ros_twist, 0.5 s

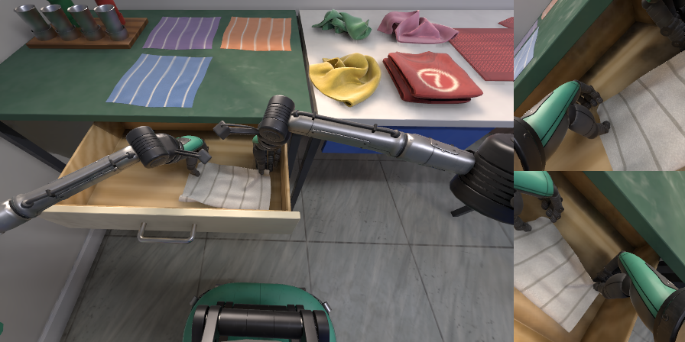R 494 8 679, -34 0 -94, 93 14 -34, 0, tips 14 43 124, 19 51 126, 4 46 125, -13 47 122, -28 49 110. L 519 190 651, -5 0 -100, -98 17 5, 42, tips 15 -20 124, 21 -76 125, 4 -77 125, -13 -78 121, -27 -80 109. Base. Camera 198 3 1152, 52 3 -85, 4 -100 -1

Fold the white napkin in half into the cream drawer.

right_twist: {linear: {x: 0.000, y: 0.000, z: 0.000}, angular: {x: 0.00, y: 0.00, z: 0.00}}
right_gripper: {position: 0.000}
right_thumb: {thumb_x: 0.000, thumb_y: 0.000, thumb_z: 0.000}
right_index: {index_x: 0.000, index_y: 0.000, index_z: 0.000}
right_middle: {middle_x: 0.000, middle_y: 0.000, middle_z: 0.000}
right_ring: {ring_x: 0.000, ring_y: 0.000, ring_z: 0.000}
right_little: {little_x: 0.000, little_y: 0.000, little_z: 0.000}
left_twist: {linear: {x: 0.000, y: 0.000, z: -0.009}, angular: {x: 0.00, y: 0.00, z: 0.00}}
left_gripper: {position: 0.046}
left_thumb: {thumb_x: 0.000, thumb_y: 0.000, thumb_z: 0.000}
left_index: {index_x: 0.000, index_y: 0.000, index_z: 0.000}
left_middle: {middle_x: 0.000, middle_y: 0.000, middle_z: 0.000}
left_ring: {ring_x: 0.000, ring_y: 0.000, ring_z: 0.000}
left_little: {little_x: 0.000, little_y: 0.000, little_z: 0.000}
cmd_vel: {linear: {x: 0.000, y: 0.000}, angular: {z: 0.000}}
